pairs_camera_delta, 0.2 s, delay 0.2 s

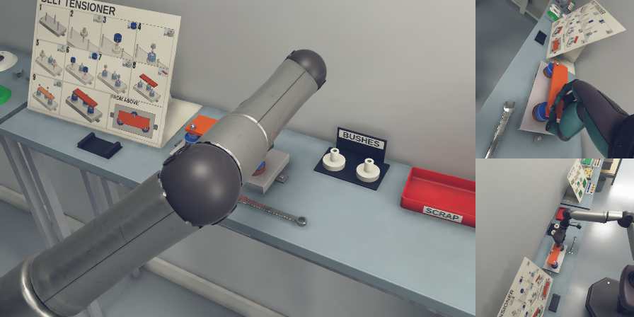R 35 -28 1089, 6 77 64, -71 -41 57, 9, tips 18 30 107, 18 62 109, 6 45 63, -10 42 56, -22 42 51. Base. Camera 1641, -6 -77 -64

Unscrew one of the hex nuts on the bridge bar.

position x=+0 y=+3 z=-2 rotation rx=+3.0 ry=+42.5 rz=+36.1 grip=+1 thumb thumb_x=+0 thumb_y=-1 thumb_z=+0 index index_x=-1 index_y=+2 index_z=-1 middle middle_x=+0 middle_y=-2 middle_z=+9 ring ring_x=+0 ring_y=-1 ring_z=+8 little little_x=+1 little_y=-2 little_z=+6 | base forward=+0 left=+0 turn_left=+0.0
